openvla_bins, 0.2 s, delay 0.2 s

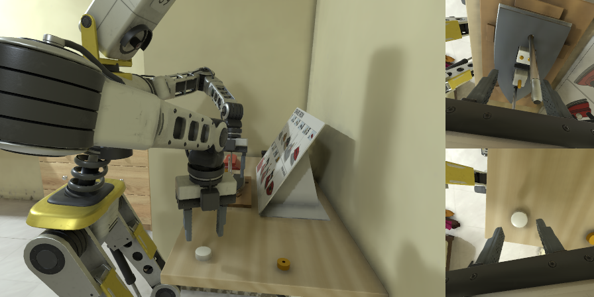R -38 170 558, -5 94 34, 96 -5 28, 55. L 24 84 915, -5 100 0, 99 5 -9, 70. Base. Camera 363, 2 -97 -24

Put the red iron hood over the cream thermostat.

128 128 128 128 128 128 127 129 102 135 132 128 128 163 128 128 128
